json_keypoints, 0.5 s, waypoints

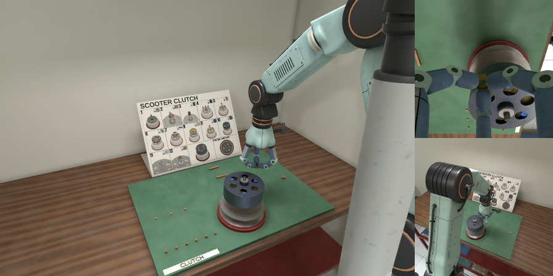R 412 14 160, 1 0 -100, -87 49 -1, 11, tips 0 -15 132, 11 6 132, -12 6 132. Base. Camera -172 471 654, 79 -38 -48, -42 -91 1
{"arm": {"points": [411.1, 14.4, 280.0, 425.7, 6.2, 160.1, 398.3, 21.7, 159.9], "thumb": [0.0, -15.3, 131.9], "index": [10.9, 5.9, 132.3], "middle": [-11.9, 6.3, 132.0]}, "base": [0.0, 0.0, 0.000]}

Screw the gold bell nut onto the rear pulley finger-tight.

{"arm": {"points": [375.2, 79.2, 298.7, 384.4, 76.5, 178.7, 365.2, 82.3, 178.7], "thumb": [0.0, -11.5, 129.5], "index": [5.5, 2.8, 128.9], "middle": [-5.9, 2.5, 128.0]}, "base": [-0.1, 0.1, 0.000]}
